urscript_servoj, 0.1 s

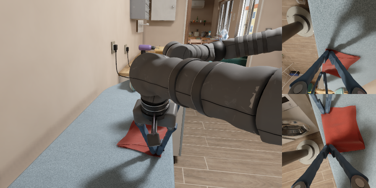R joints 73 20 -79 88 -122 85 -50, 546 52 903, 1 41 -91, 100 -1 1, 0. L joints 77 50 -85 94 -108 85 -73, 555 208 899, 0 -35 -94, 100 1 0, 0. Camera 479 666 1223, 25 -91 -33, -96 -27 2
servoj([1.2663, 0.3564, -1.3795, 1.5413, -2.1214, 1.4889, -0.8686]) # right
rq_move(255) # right
servoj([1.3486, 0.8735, -1.4834, 1.6396, -1.8872, 1.4896, -1.2825]) # left
rq_move(255) # left

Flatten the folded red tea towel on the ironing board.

servoj([1.3389, 0.8796, -1.4829, 1.6522, -1.8926, 1.4778, -1.2636]) # left
